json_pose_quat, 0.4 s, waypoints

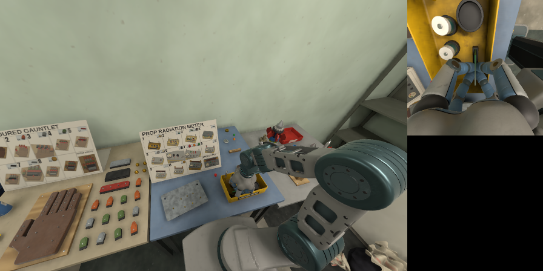R 283 -115 57, 0 1 -100, -72 69 1, 5, tips 0 -12 157, 12 0 157, 0 13 157, -12 0 157. Base. Camera 20 142 725, 71 -19 -68, -25 -97 0
{"arm": {"position": [0.283, -0.115, 0.057], "rotation": [0.001, -0.393, 0.919, 0.004], "gripper": 0.005, "thumb": [0.000, -0.012, 0.157], "index": [0.012, 0.000, 0.157], "middle": [0.000, 0.013, 0.157], "ring": [-0.012, 0.000, 0.157]}, "base": [0.000, 0.000, 0.000]}

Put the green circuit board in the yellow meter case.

{"arm": {"position": [0.283, -0.115, 0.069], "gripper": 0.013, "thumb": [0.000, -0.016, 0.157], "index": [0.017, 0.000, 0.157], "middle": [0.000, 0.017, 0.157], "ring": [-0.016, 0.000, 0.157]}}
